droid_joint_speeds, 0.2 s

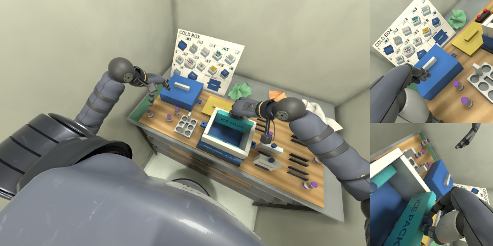R joints 52 36 -65 109 63 -58 -35, 504 -30 186, 37 1 -93, -2 100 1, 6, tips 15 32 125, 15 62 126, 7 45 63, -10 43 56, -22 42 51. L joints -2 43 11 134 46 -90 13, 421 318 225, 0 0 -100, -98 17 0, 96, tips 15 12 123, 21 -106 124, 4 -106 125, -13 -107 122, -28 -104 102. Torso joints 809. Base. Camera 110 31 684, 44 23 -87, 45 -89 0

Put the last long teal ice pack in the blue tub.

[-0.25, -0.01, -0.10, -0.13, -0.31, 0.33, -0.15, 1.00, 0.000, 0.000, 0.000, 0.000, 0.000, 0.000, 0.000, 0.000, 0.000, 0.000, 0.000, 0.000, 0.000, 0.000, 0.000, 0.00, 0.00, 0.00, -0.01, 0.00, 0.00, 0.00, 0.00, 0.000, 0.000, 0.000, 0.000, 0.000, 0.000, 0.000, 0.000, 0.000, 0.000, 0.000, 0.000, 0.000, 0.000, 0.000, 0.000, 0.000, 0.000, 0.00]
